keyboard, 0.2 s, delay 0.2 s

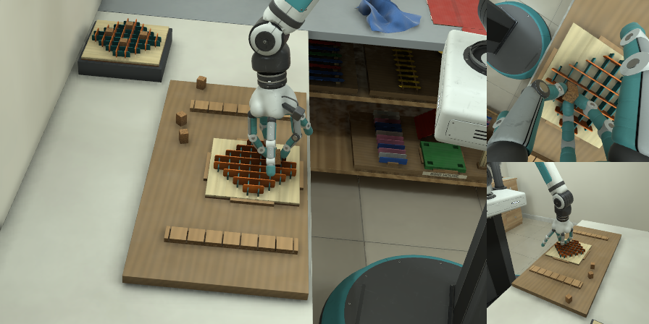R 144 985 1271, 15 97 -21, -88 23 42, 15, tips 0 -15 147, 100 -32 139, 10 14 147, -8 12 146, -100 -32 139. Camera 1068, 5 63 78, 100 -7 0

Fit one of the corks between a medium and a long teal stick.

> f2 x15
